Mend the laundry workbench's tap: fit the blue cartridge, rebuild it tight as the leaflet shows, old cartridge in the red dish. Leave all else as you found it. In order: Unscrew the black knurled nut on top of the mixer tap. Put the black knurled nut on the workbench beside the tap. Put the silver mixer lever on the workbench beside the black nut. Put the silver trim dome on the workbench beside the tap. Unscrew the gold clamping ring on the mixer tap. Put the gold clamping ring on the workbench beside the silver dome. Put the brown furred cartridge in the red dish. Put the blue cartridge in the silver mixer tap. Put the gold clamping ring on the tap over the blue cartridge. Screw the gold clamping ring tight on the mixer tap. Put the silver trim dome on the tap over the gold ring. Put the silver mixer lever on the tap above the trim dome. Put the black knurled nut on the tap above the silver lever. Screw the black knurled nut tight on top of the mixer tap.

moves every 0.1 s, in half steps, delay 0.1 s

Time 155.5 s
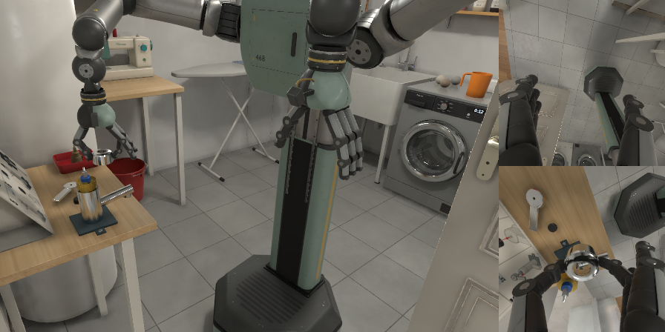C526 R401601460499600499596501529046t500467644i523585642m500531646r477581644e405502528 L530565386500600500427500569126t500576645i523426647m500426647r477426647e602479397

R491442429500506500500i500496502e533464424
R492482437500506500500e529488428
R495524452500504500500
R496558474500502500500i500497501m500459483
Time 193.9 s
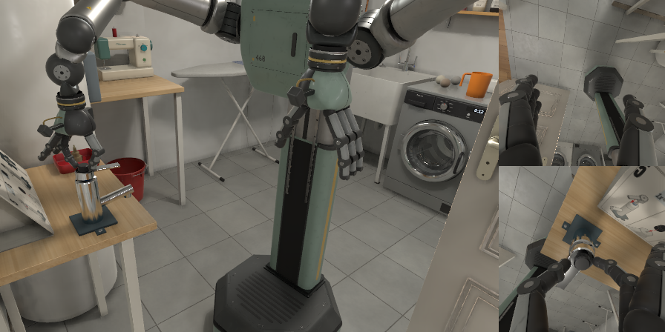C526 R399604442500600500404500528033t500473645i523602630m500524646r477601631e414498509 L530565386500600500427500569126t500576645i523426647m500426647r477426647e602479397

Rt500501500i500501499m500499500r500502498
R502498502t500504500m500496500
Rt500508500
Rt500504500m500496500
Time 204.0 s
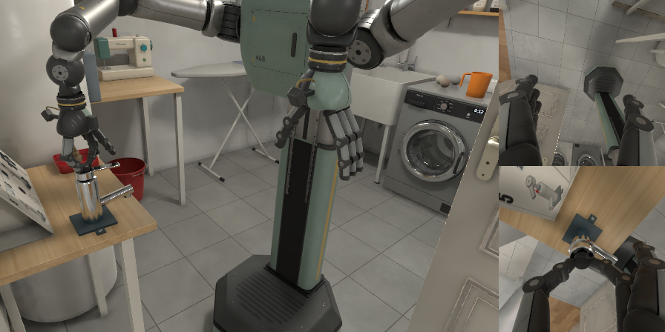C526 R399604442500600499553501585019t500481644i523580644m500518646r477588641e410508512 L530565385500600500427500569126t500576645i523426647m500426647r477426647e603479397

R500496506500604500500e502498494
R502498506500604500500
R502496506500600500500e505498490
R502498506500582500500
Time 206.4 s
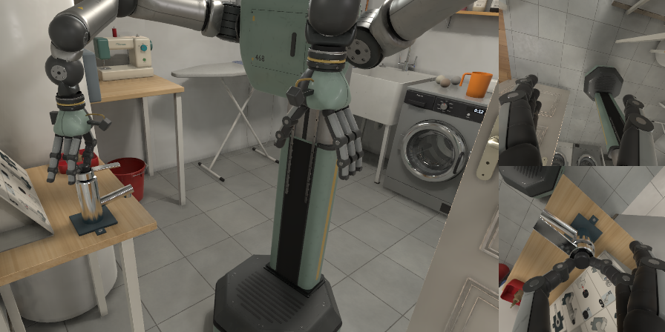C526 R398604442500600500473500404019t500481644i523578645m500518646r477588641e409508512 L530565386500600500427500569126t500576645i523426647m500426647r477426647e603478397

R504496502500554500500e504494494
R504496502500554500500
R504496500500552500500
R504496500500540500500
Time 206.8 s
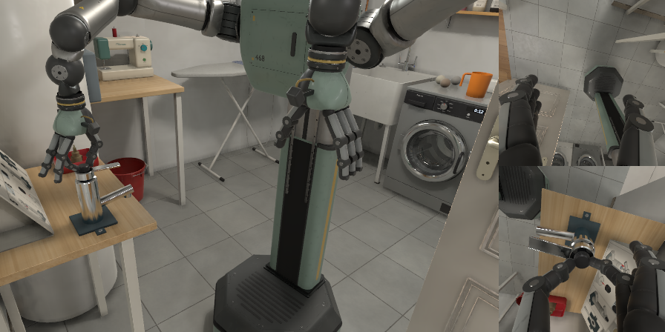C526 R398604443500600501437500422019t500481644i523578645m500518646r477588641e409509512 L530565386500600500427500569126t500576645i523426647m500426647r477426647e603479397

R504496500500524500500
R504496500498518500500e502500494
R502498502500496500500
hold
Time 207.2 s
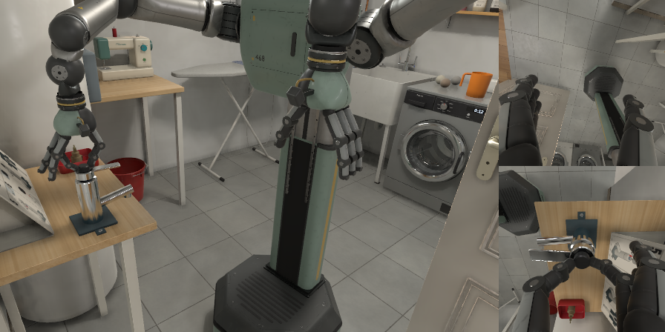C526 R398604443500600501427500432019t500481644i523578645m500518646r477588641e409509512 L530565386500600500427500569126t500576645i523426647m500426647r477426647e602479397

hold
hold
hold
R502498502500498500500t500516494m500476490
Rt500503499m500495499r500501500
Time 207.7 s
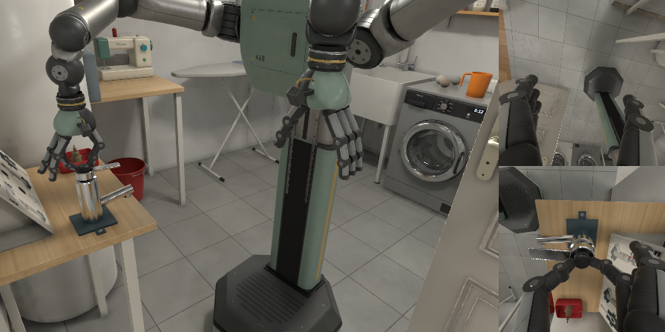C526 R398604443500600501428500430019t500481644i523578645m500518646r477588641e409509512 L530565386500600500427500569126t500576645i523426647m500426647r477426647e602479397

R502498500500498500500t500499500m500501500
hold
R502498502t500499500
Rm500500499r500499501
R502496502t500496500m500503500r500498501
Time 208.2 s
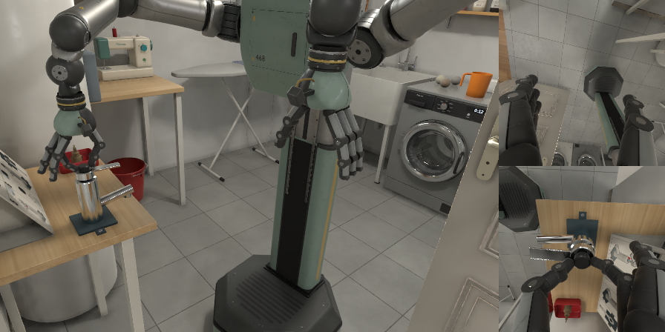C526 R398603443500600501429500429024t500478645i523578645m500520647r477588641e410508512 L530565386500600500427500569126t500576645i523426647m500426647r477426647e602479397

R502492502t500492500i500511494m500508500r500506496
R502474504t500488500i500517491m500511500r500509493
R502454504t500488500m500512500r500510493e508466499
R507432509t500488500i500513491m500511500e512444507
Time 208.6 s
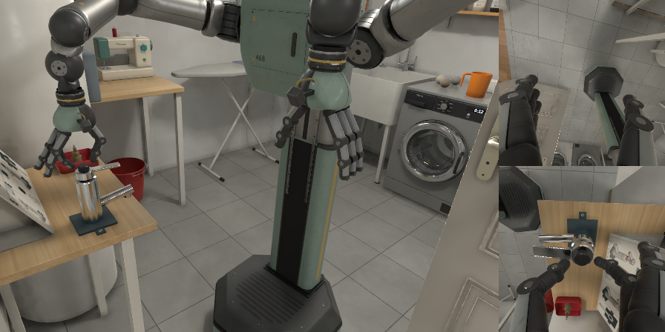C526 R398598443500600501429500430044t500469645i523593637m500530647r477594637e410505512 L530565385500600500427500569126t500576645i523426647m500426647r477426647e602479397

R517416515t500488500m500511500e513434515
R528416526t500487500i500506495m500511500r500504496e510438527
R538424535t500488500i500504496m500511500r500504496e512440533
R536442535e510452529
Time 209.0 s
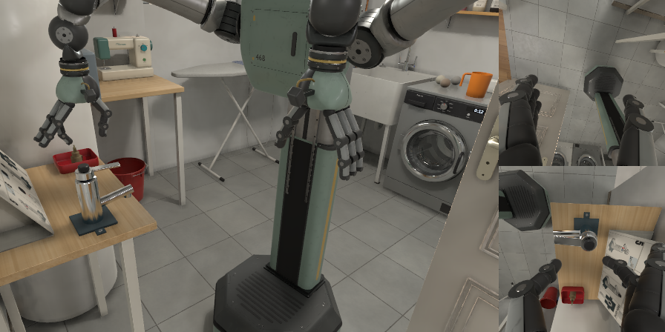C526 R405579448499600500429500429073t500454645i523601631m500545647r477596634e412490519 L530565386500600500427500569126t500576645i523426647m500426647r477426647e602479397

R530458526i500502498r500506495
R517480515i500502498
hold
Ri500504496
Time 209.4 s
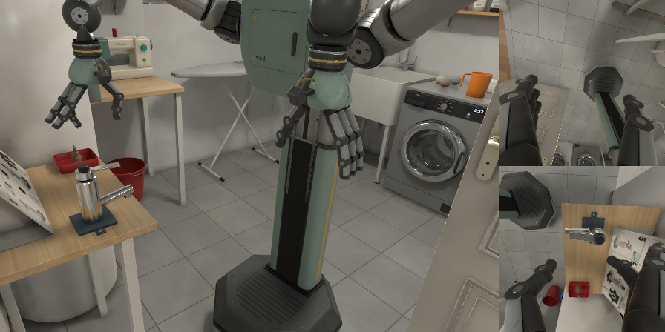C526 R408575451499600501429500430079t500451645i523599632m500547647r477601630e413486522 L530565386500600500427500569126t500576645i523426647m500426647r477426647e602478397

Ri500504496
hold
hold
hold
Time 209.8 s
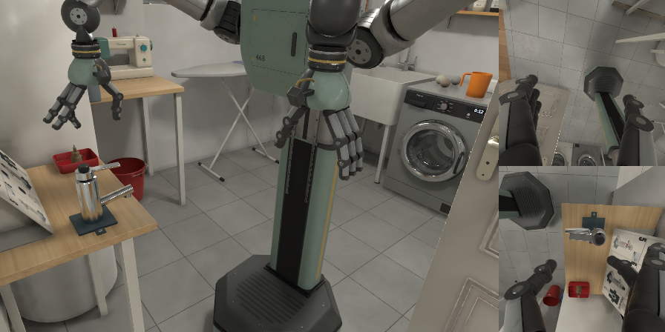C526 R408575451500600501429500430079t500451645i523599632m500547647r477602629e413486522 L530565386500600500427500569126t500576645i523426647m500426647r477426647e602478397

hold
hold
hold
hold
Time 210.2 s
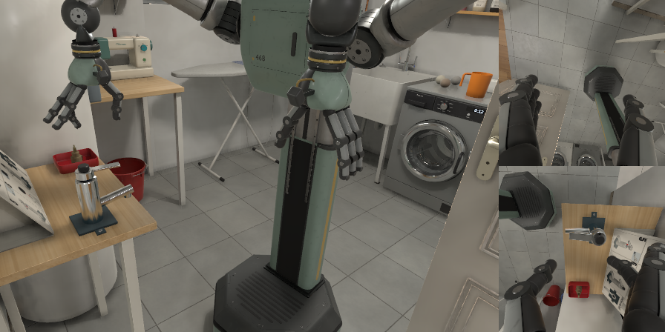C526 R408576450500600501429500430079t500451645i523599632m500547647r477602629e413486522 L530565386500600500427500569126t500576645i523426647m500426647r477426647e602478397

hold
hold
hold
hold
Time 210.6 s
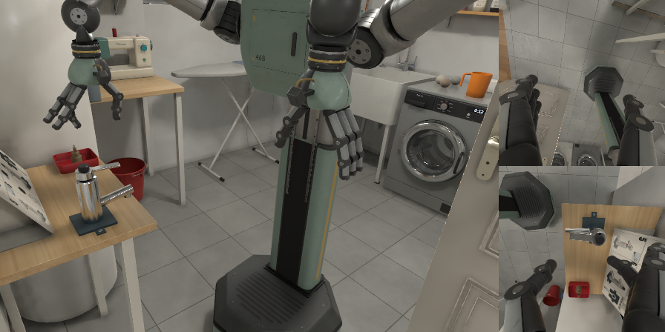C526 R408576450500600501429500430079t500451645i523599632m500547647r477602629e413486522 L530565386500600500427500569126t500576645i523426647m500426647r477426647e602478397

done
